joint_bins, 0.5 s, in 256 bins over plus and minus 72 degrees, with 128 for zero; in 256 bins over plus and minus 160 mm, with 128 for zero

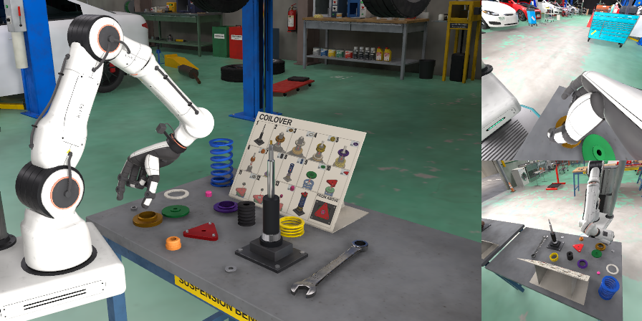R joints -21 21 115 9 93 -128, 320 239 804, -45 -20 -87, -38 92 -1, 58, tips 21 12 177, 21 121 178, 9 62 106, -14 57 94, -30 56 84. Torso joints 380. Camera -114 -1214 1391, 46 83 -31, 87 -49 -2

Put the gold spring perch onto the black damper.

125 138 114 115 140 118 109 128 128 128 128 128 128 128 128 128 128 128 128 128 128 128 128
